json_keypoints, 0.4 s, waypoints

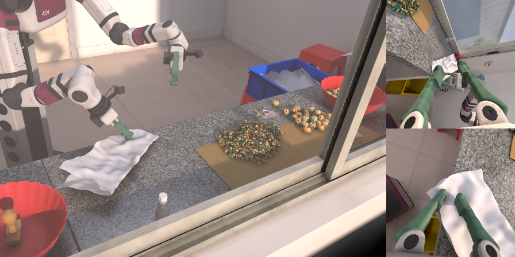R 469 -242 768, 46 35 -82, 70 -71 10, 20. L 575 -59 899, 22 -95 -21, 5 -20 98, 30. Camera 845 -1125 1433, -15 82 -56, 97 23 8
{"right": {"points": [413.5, -283.4, 865.5, 455.1, -227.8, 765.7, 482.8, -255.7, 769.5]}, "left": {"points": [548.5, 55.6, 924.1, 576.4, -63.8, 923.7, 574.1, -53.8, 875.0]}}

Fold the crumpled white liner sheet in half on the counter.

{"right": {"points": [398.7, -267.6, 855.2, 454.8, -226.6, 755.2, 482.0, -254.0, 767.5]}, "left": {"points": [549.2, 55.0, 923.8, 577.1, -64.4, 923.3, 574.7, -54.3, 874.6]}}
